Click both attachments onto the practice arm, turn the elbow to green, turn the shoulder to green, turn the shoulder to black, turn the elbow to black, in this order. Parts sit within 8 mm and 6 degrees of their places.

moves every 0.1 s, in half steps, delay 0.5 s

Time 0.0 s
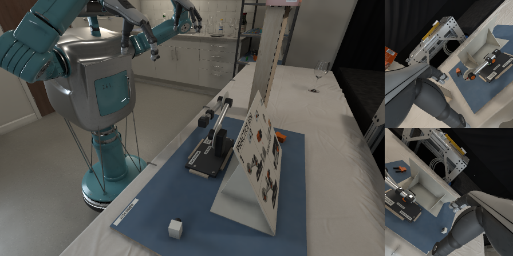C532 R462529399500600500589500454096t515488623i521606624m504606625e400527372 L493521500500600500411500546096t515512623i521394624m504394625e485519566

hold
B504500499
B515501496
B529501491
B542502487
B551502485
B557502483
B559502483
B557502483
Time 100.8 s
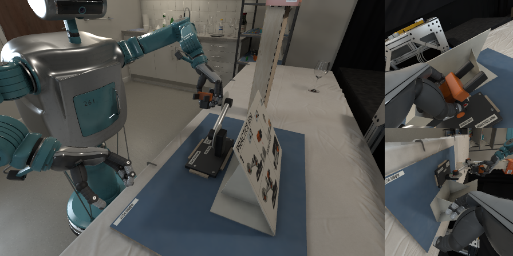C532 R459586323559571462554500584055t516512624i521582625m505581625e348548316 L515574417486594470409500543026t515477624i520436625m505436626e489523515

L501490503495500502500e495494509
L502486505494500503500
L503480508491500504500
L503478508491500504500
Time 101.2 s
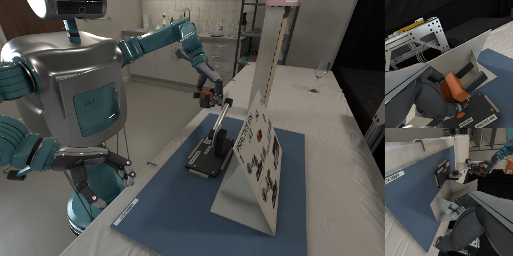C532 R459586323559571462554500584055t516512624i521582625m505581625e348548316 L515574417485594469409500542026t515477624i520436625m505436626e489523515

L503476511488500505500
L504472513486500506500
L506470519483500507500
L509464522482500509500
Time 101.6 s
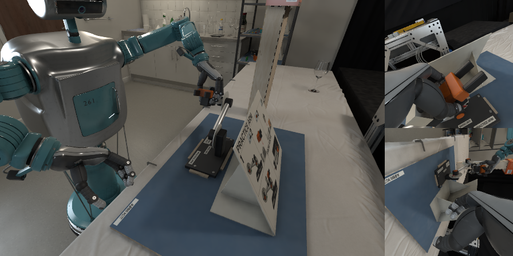C532 R459586323559571462554500584055t516512624i521582625m505581625e348548316 L515572418484592466410500543026t515477624i520436625m505436626e488523517

L509464525481500510500
L509464525479500510500
L512466524479500510500
L513466527479500510500
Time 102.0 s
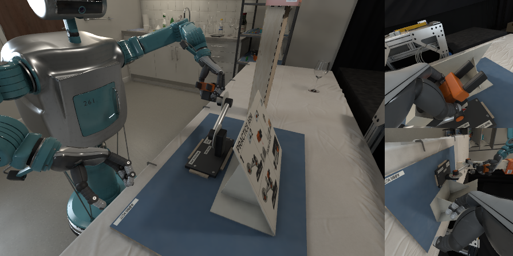C532 R459586323559571462554500584055t516512624i521582625m505581625e348548316 L517567420480588457410500543026t515477624i520436625m505435626e487525522

L515468528479500510500
L515470528479500510500
L515472528481500510500
L516474531480500508500
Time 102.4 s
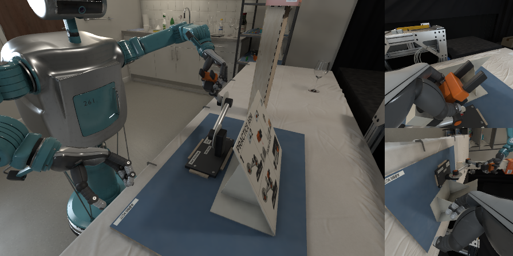C532 R459586323559571462554500584055t516512624i521582625m505581625e348548316 L519560425474579445410500543026t515477624i520436626m505435626e485528530

L516476531480500508500
L516476531479500510500
L517478532479500510500
L519478532479500510500
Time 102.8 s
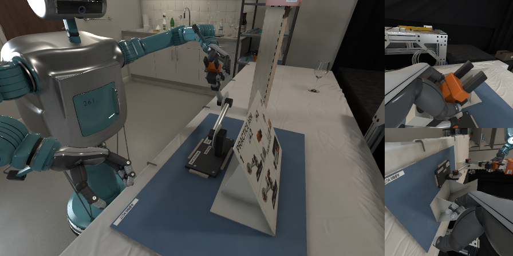C532 R459586323559571462554500584055t516512624i521582625m505581625e348548316 L521554430469568434410500543026t514477624i520436625m505435626e482533536

L518480534479500510500
L517480533479500510500
L517482533479500510500
L516482535479500510500
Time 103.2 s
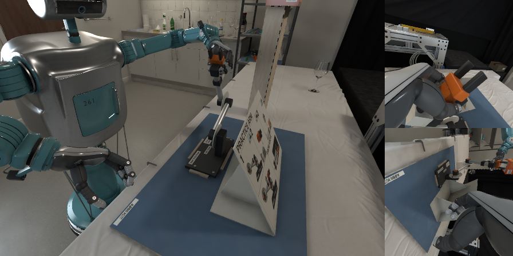C532 R459586323559571462554500584055t516512624i521582625m505581625e348548316 L524549436464556425410500543026t514477624i520436625m505436626e479537542

L516482538479500510500
L518484539479500510500
L516486540479500510500
L516490538479500510500
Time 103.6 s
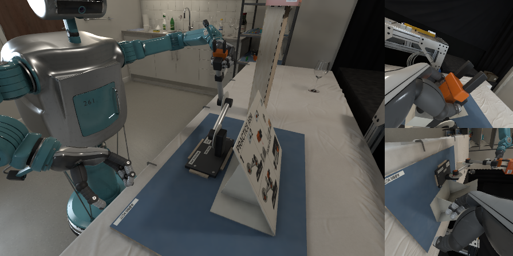C532 R459586323559571462554500584055t516512624i521582625m505581625e348548316 L528545443461542418410500543026t514477624i520436625m505436626e477541545

L516490538479500510500t506470490m499510496
L516492538479500510500
L516494535479500510500
L516496535481500510500
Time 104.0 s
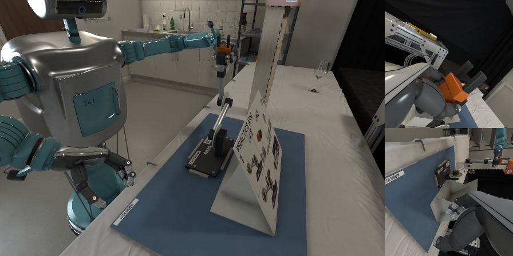C532 R459586323559571462554500584055t516512624i521582625m505581625e348548316 L531542451459526413410500543026t514477624i520436625m505436626e475545548

L516498538481500510500
L516498538479500510500
L516500538479500510500
L518502539479500510500
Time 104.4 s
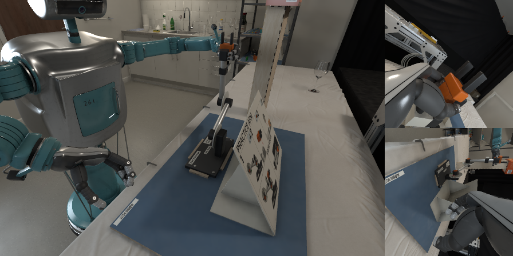C532 R459586323559571462554500584055t516512624i521582625m505581625e348548316 L535540459457510410410500543026t513477624i520436625m503436626e473547550

L518504539479500510500
L518506539478500509500
L518508539478500509500
L518510539479500510500
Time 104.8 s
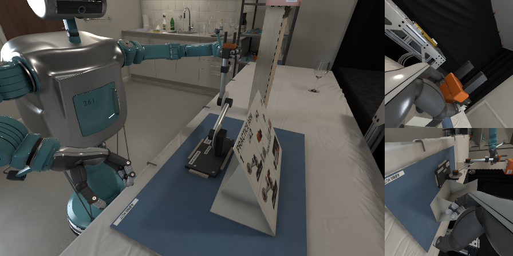C532 R459586323559571462554500584055t516512624i521582625m505581625e348548316 L538541466457494410410499543026t513477624i520436625m503436626e473556550

L517510536480500508500
L515510532480500508500
L513510527482500509500e502538479
L512510524485500508500e503536477
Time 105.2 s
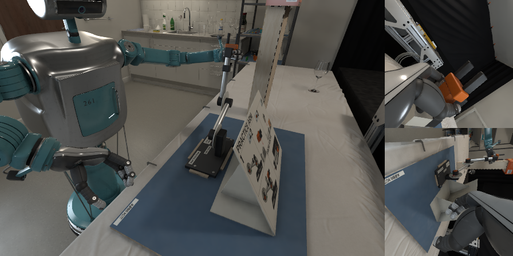C532 R459586323559571462554500584055t516512624i521582625m505581625e348548316 L542542474458478412410499543026t514477624i520436625m503436626e472565548

L511510522486500506500e502528479
L509508518488500505500e502520483
L506506514491500504500e503516486
L505504512492500503500e503514486
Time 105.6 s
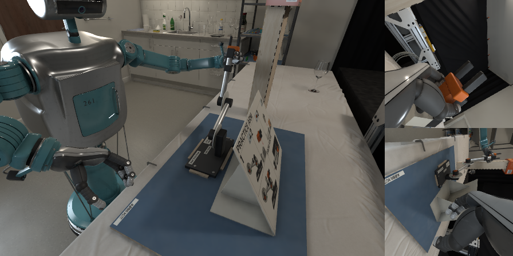C532 R459586323559571462554500584055t516512624i521582625m505581625e348548316 L546545481460463416410499543026t514477624i520436625m503436626e472574544

L504502509495500502500e504510488
L502498505495502502500e503508490
L501496503
hold
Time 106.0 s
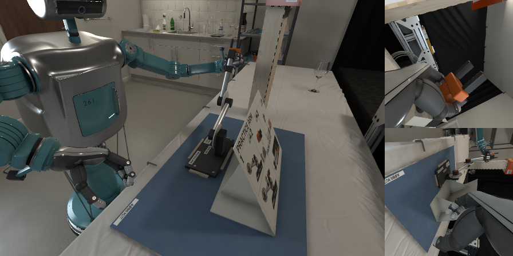C532 R459586323559571462554500584055t516512624i521582625m505581625e348548316 L548547485463454420410499543026t514477624i520436625m503436626e472580540

hold
hold
hold
hold
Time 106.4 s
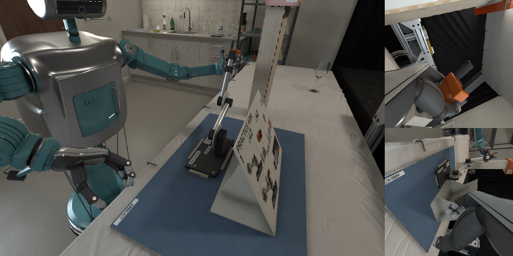C532 R459587323559571462554500584055t516512624i521582625m505581625e348548316 L549548487463449422410499543026t514477624i520436625m503436626e472583538

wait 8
L499492497501500498500
L497488496503500499500e502502496
L495482493504500497500e502502496
L493476487505500496500e501500498
L490472484506500497500e503498499
L489468483508500497500e503500499
L488466480509500496500e505498496
L488464476510500494500e505498494
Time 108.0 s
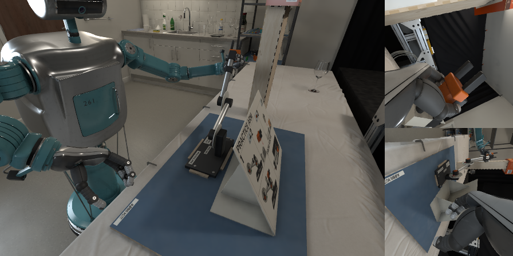C532 R459586323559571462554500584055t516512624i521582625m505581625e348548316 L549548487463450421410499543026t514477624i520436625m503436626e473583537

L488464476510500494500e508496493
L489466474510500494500e507498490
L487468473509500496500
L487468473509500496500
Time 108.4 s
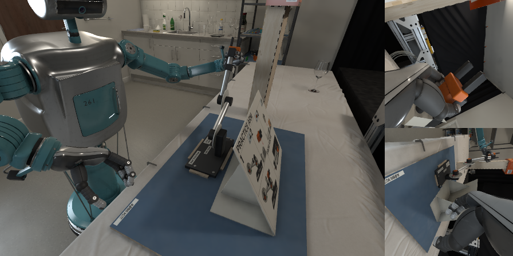C532 R459586323559571462554500584055t516512624i521582625m505581625e348548316 L547544484462455419410499543026t513477624i520436625m503435626e473584537

L488470476509500496500
L490474477509500496500
L490478479506500497500
L491482482506500497500
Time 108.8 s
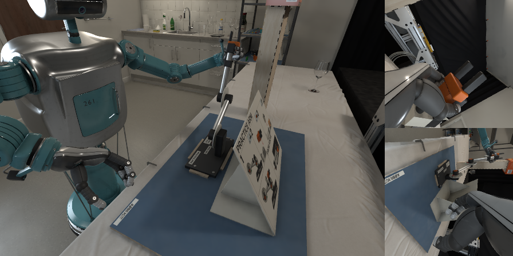C532 R459586323559571462554500584055t516512624i521582625m505581625e348548316 L545538479460463416410500543026t513477624i520436625m503436626e474583535

L495486488
L497490492503498499500
Lt508470490
hold
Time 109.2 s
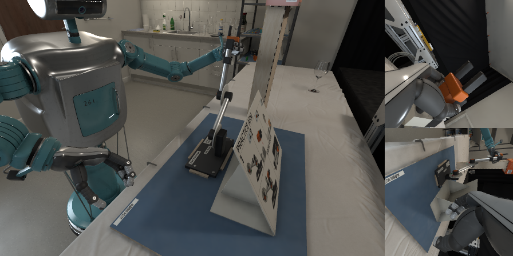C532 R459586323559571462554500584055t516512624i521582625m505581625e348548316 L542534473459470414410499543026t513477624i520436625m503436626e475581536

hold
L499494497500500500500
L498492495
L496490491503500499500
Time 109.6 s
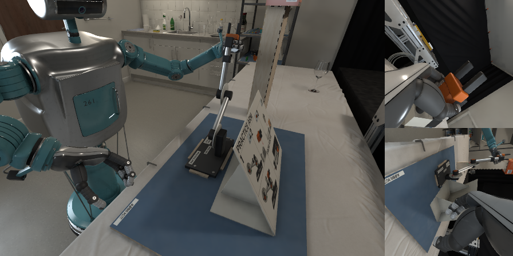C532 R459586323559571462554500584055t516512624i521582625m505581625e348548316 L541531471459474413410499543026t513477624i520436625m503436625e476579537

L495486488505500498500
L493484483506500497500
L490482479506500497500
L489478474508500497500
L486476470509500496500
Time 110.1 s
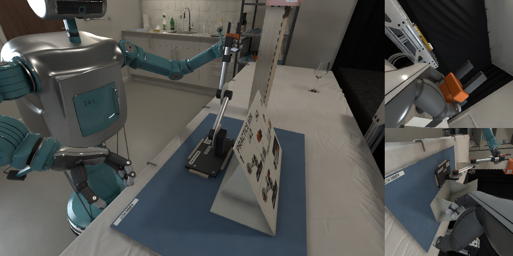C532 R459586323559571462554500584055t516512624i521582625m505581625e348548316 L541531470459474413410500543026t514477624i520436625m503436625e476579537

L483474467512498495500
L483472464512498495500
L481472459513500496500
L480470456514500494500
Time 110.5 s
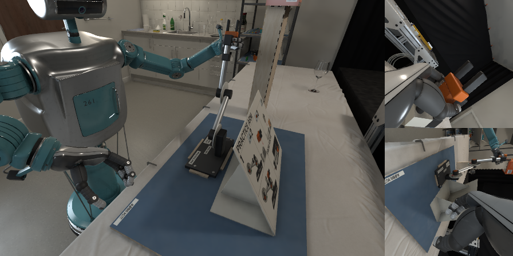C532 R459586323559571462554500584055t516512624i521582625m505581625e348548316 L539528466458480412410500543026t514477624i520436625m503436625e477576537

L478472455514500494500
L478474455514500494500
L479476453514500494500
L477476452513498493500
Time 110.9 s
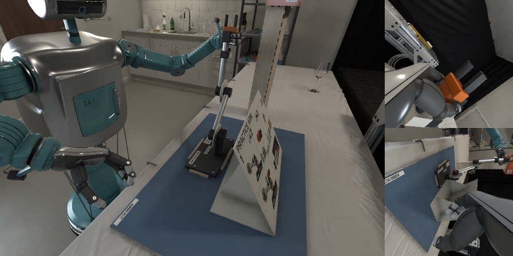C532 R459586323559571462554500584055t516512624i521582625m505581625e348548316 L536524460458488410410500543026t514477624i520436625m503436625e479572537

L478476451513498493500e515472485
L478478451514500494500e516468481
L477478452514500494500
L475480453514500494500
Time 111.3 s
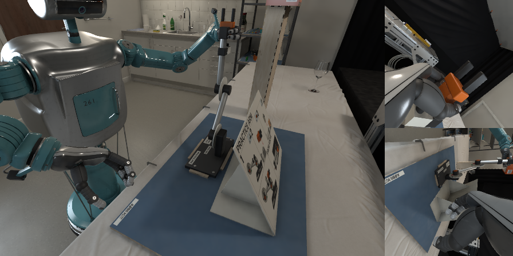C532 R459586323559571462554500584055t516512624i521582625m505581625e348548316 L531520451457500410410499543026t514477624i520437625m503436625e482567535

L473482452514500494500
L474482450514498491500
L474484450514498491500
L474488450514500494500
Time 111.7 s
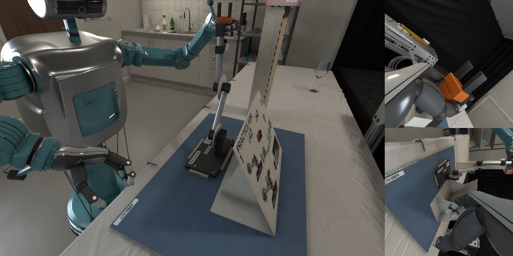C532 R459586323559571462554500584055t516512624i521582625m505581625e348548316 L527516441457511410410500543026t514477624i520437625m503436625e486561531

L474490450514500494500
L474492450513500493500
L475494449513500493500
L476496447514500494500
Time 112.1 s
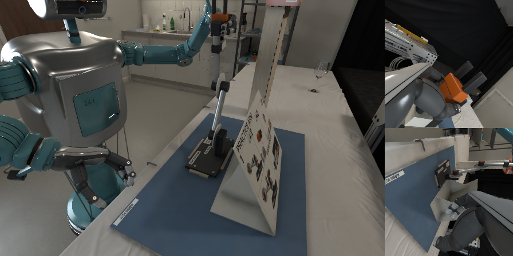C532 R459586323559571462554500584055t516512624i521582625m505581625e348548316 L522514431458523412410500543026t513477624i520437625m503436625e489555525

L474498446515500492500
L476500447515500492500
L476502447514500494500
L476504447514500494500
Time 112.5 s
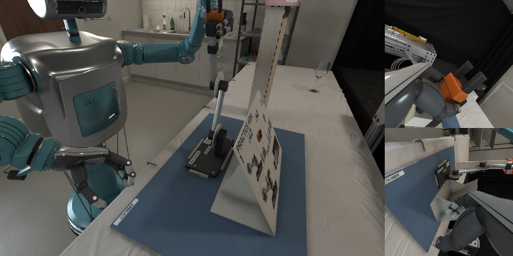C532 R459586323559571462554500584055t516512624i521582625m505581625e348548316 L517513420460534415410500543026t513477624i520436625m503436625e492550518

L477504448514500494500
L477506450514498494500e500472462
L477508450513498493500e499474459
L477508450515500492500e496476455
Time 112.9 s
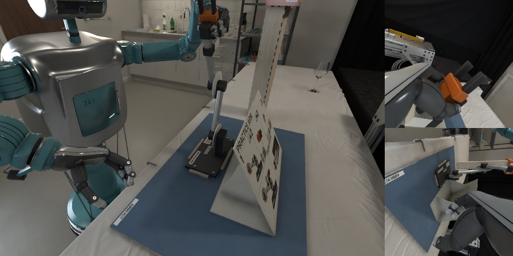C532 R459586323559571462554500584055t516512624i521582625m505581625e348548316 L512514410462545420410500543026t514477624i520437625m503436625e494545509

L476510447514500494500e494474454
L476512447514500494500
L477514450514500494500
L478516451515500492500
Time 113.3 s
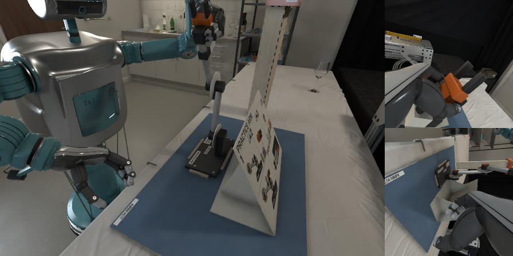C532 R459586323559571462554500584055t516512624i521582625m505581625e348548316 L507515400464555425410500543026t514477624i520437625m503436625e495539500

L478518451514500491500
L477518452513500493500
L476522451514498494500
L476524451514498494500
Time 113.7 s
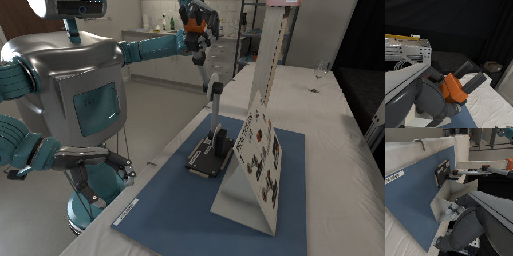C532 R459586323559571462554500584055t516512624i521582625m505581625e348548316 L502519390467565431410500543026t513477624i520437625m503436625e494534491

L477526450515500492500
L478528451515500492500
L479528453514500494500
L479530453514500494500
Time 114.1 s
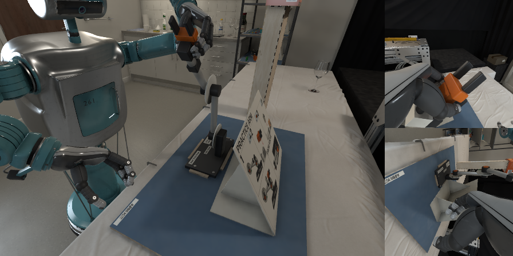C532 R459586323559571462554500584055t516512624i521582625m505581625e348548316 L498523381471573438410500543026t514477624i520437625m503436625e491531481

L480532456514500494500
L480532456514500494500
L481534459514500494500
L483534460513500493500e472492458
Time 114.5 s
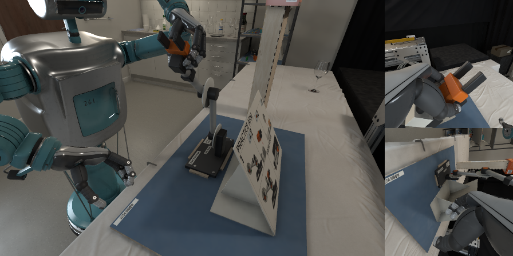C532 R459586323559571462554500584055t516512624i521582625m505581625e348548316 L493529372475581447410500543026t514477624i520437625m503436625e488528471

L485532463513500493500e471486465
L487528469512500495500e472482472
L491524475509498496500e476486476
L491522478508500497500e479490480
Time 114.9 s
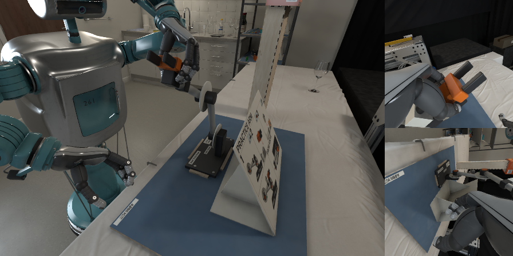C532 R459586323559571462554500584055t516512624i521582625m505581625e348548316 L489535363479587455410500543026t514477624i520437625m503436625e483527461

L492518480505500498500e482492479
L495514484505500498500e484498483
L496510487e487494486
L497508489503500499500e489492490
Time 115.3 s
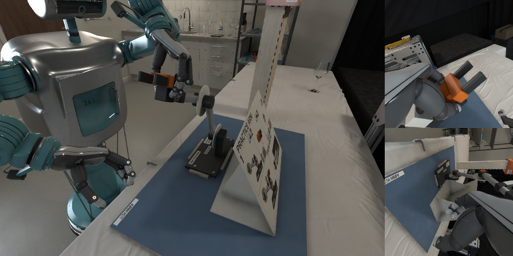C532 R459586323559571462554500584055t516512624i521582625m505581625e348548316 L486542357483592464410500543026t514477624i520437625m503436625e477524454

Le494494495
hold
hold
hold
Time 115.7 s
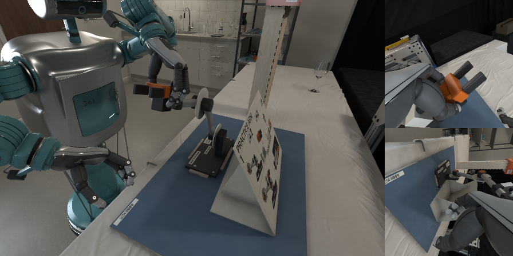C532 R459586323559571462554500584055t516512624i521582625m505581625e348548316 L485546354485593468410500543026t514477624i520437625m503436625e473523450

hold
hold
hold
hold
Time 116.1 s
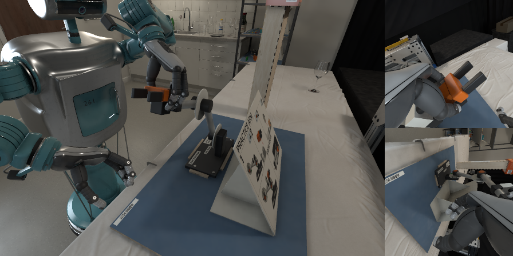C532 R459586323559571462554500584055t516512624i521582625m505581625e348548316 L484547353485594469410500543026t514477624i520437625m503436625e472521449

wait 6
L503496499
Re500502500 L504494502499498502500e503490508
L507488508496498503500e505484516
L509484514494500503500e512486520
L510480519494500503500e517490529
L513476523493498505500e518494530
L517472532490498506500e525496538
L519472537490498506500e528498546
L524470544489498508500e530498551
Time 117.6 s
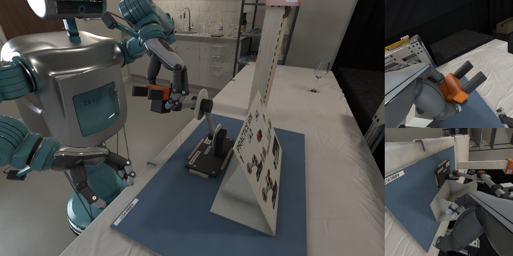C532 R459586323559571462554500584055t516512624i521582625m505581625e348548316 L485546353485593467410500543026t514477624i520437625m503436626e473520451

L527470548488498510500e530500551
L531472554486498509500t503470490e533506558
L531472557486498509500e532510564
L532474559486498511500e533520562
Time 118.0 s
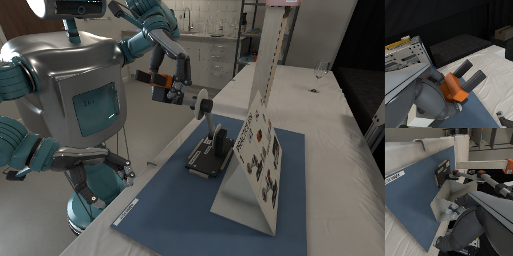C532 R459587323559571462554500584055t516512624i521582625m505581625e348548316 L486540356482590461410501543026t516477624i521436625m503436626e477518457

L531476561487498511500e530522560
L533478562488498510500t501470490i499518493e525518560
L532482559488498510500e521516563
L532484559487498511500e518520561
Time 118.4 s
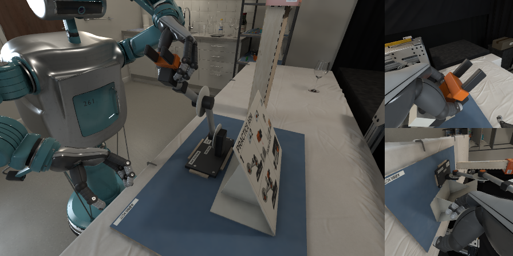C532 R459586323559571462554500584055t516512624i521582625m505581625e348548316 L490532364478584451410501543026t517477624i521436625m503436626e482518468

L533486562486498511500e517522563
L532488564486498511500e514524564
L533490562488500510500e511526562
L533492562488500510500e508526558
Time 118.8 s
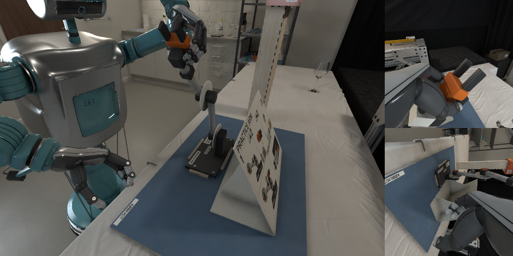C532 R459586323559571462554500584055t516512624i521582625m505581625e348549316 L495523376473575440410502543026t517477624i521436625m503436626e489521483

L532494564486500511500e506530562
L532498564486498511500e503530564
L532500564487498511500t500471490m501510496
L534502565488500510500
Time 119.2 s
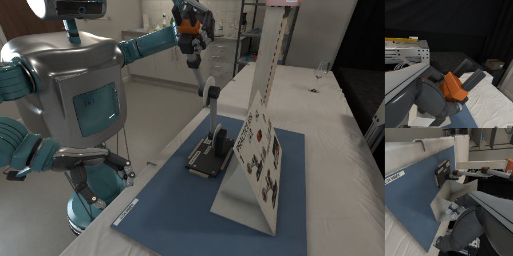C532 R459587323559571462554500584055t516512624i521582625m505581625e348549316 L500518386469566432410501543026t517476624i521436625m503435626e491524493

L534504565486500509500
L534506565486500511500
L533508562487500511500
L533512562488500510500
